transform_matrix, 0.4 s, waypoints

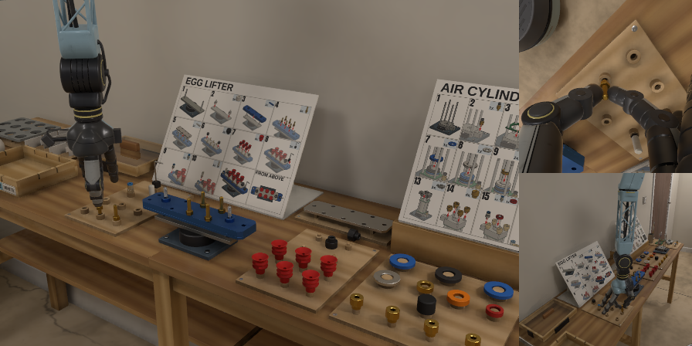R 570 254 849, 0 0 -100, 75 67 0, 3, tips 0 -15 175, 30 107 171, 0 12 178, -30 103 173. Base. Camera -279 -722 1381, 79 50 -36, 53 -85 -1
matrix: -0.667 0.745 0.003 0.570 0.745 0.667 0.000 0.254 -0.002 0.003 -1.000 0.849; gripper: 0.003; thumb: 0.000 -0.015 0.175; index: 0.030 0.107 0.171; middle: 0.000 0.012 0.178; ring: -0.030 0.103 0.173
base: 0.000 0.000 0.000

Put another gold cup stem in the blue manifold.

matrix: -0.664 0.748 0.010 0.571 0.748 0.664 0.006 0.248 -0.002 0.011 -1.000 0.889; gripper: 0.000; thumb: 0.000 -0.008 0.173; middle: 0.000 0.001 0.173; ring: -0.030 0.099 0.175
